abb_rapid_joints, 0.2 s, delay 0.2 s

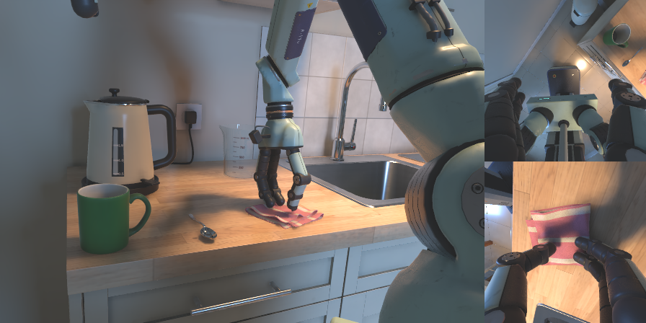R joints -4 26 -66 104 -9 68 -46, 337 -596 29, -16 10 -98, 82 -54 -19, 32, tips 0 -28 177, 15 27 178, -15 26 178. L joints -47 25 -1 73 -53 118 96, 448 -41 356, 0 0 -100, 0 -100 0, 152, tips 0 92 177, 15 -91 178, -15 -91 178. Torso joints 485. Camera 160 179 290, 33 -92 -23, -93 -35 6
T_ROB_R: MoveAbsJ [-4.3,25.6,-66.1,104.2,-9.0,67.8,-46.3], vmax, fine, tool0;
T_ROB_R: g_MoveTo 32.0;
T_ROB_R: Set_thumb [0.0,-28.0,176.7];
T_ROB_R: Set_index [15.2,26.5,178.1];
T_ROB_R: Set_middle [-15.2,26.5,178.1];
T_ROB_L: MoveAbsJ [-47.1,25.1,-1.4,73.3,-53.2,118.2,96.2], vmax, fine, tool0;
T_ROB_L: g_MoveTo 152.3;
T_ROB_L: Set_thumb [0.0,92.0,176.6];
T_ROB_L: Set_index [15.2,-90.6,178.0];
T_ROB_L: Set_middle [-15.2,-90.6,178.0];
Set_torso [485.0];

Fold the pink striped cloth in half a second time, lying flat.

T_ROB_R: MoveAbsJ [-6.8,23.5,-67.5,104.5,-11.5,69.0,-45.8], vmax, fine, tool0;
T_ROB_R: g_MoveTo 48.6;
T_ROB_R: Set_thumb [0.0,-36.2,176.7];
T_ROB_R: Set_index [15.2,37.5,178.7];
T_ROB_R: Set_middle [-15.2,39.5,178.8];
T_ROB_L: MoveAbsJ [-47.1,25.1,-1.4,73.4,-53.2,118.2,96.2], vmax, fine, tool0;
